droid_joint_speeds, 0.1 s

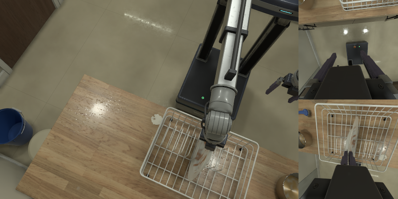R joints -9 170 170 9 -86 8, 793 -19 1157, 5 17 -98, 1 -99 -17, 3. L joints 0 2 33 0 -90 0, 485 170 1154, -1 0 -100, 0 -100 0, 80. Torso joints 903. Camera 1030 -167 2047, -33 -14 -93, -40 92 1

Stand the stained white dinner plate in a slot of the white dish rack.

[0.00, 0.000, 0.000, 0.00, 0.00, 0.00, 0.66, 0.00, 0.000, 0.000, 0.00, 0.00, 0.00, 0.00, 0.000]
